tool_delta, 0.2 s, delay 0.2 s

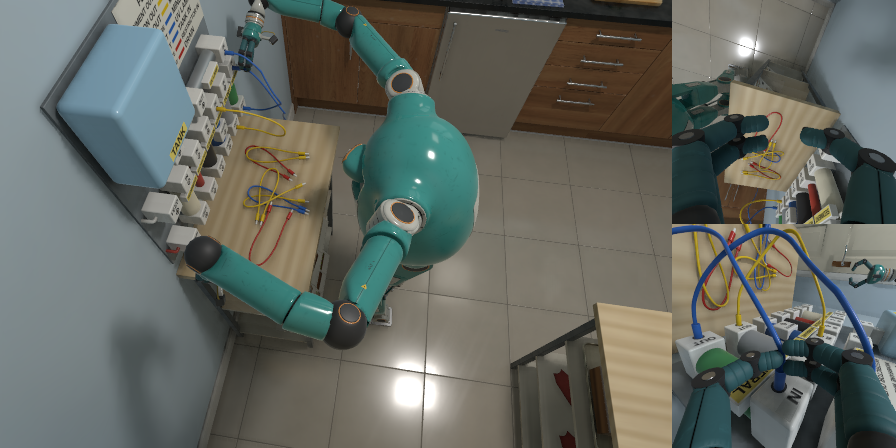R -294 961 1094, -20 51 -83, 8 -84 -54, 0, tips 0 -10 130, 12 6 131, -12 6 131. L -261 977 385, -2 98 17, -99 -1 -10, 30, tips 0 25 129, 12 -23 130, -12 -23 131. Base. Camera 2109, 0 88 48, 100 0 0

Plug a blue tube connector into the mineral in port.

R506500500500499501500t500505496i500496497m500494497 L500503501500500500501t500500501i500500500m500500500 B500500500
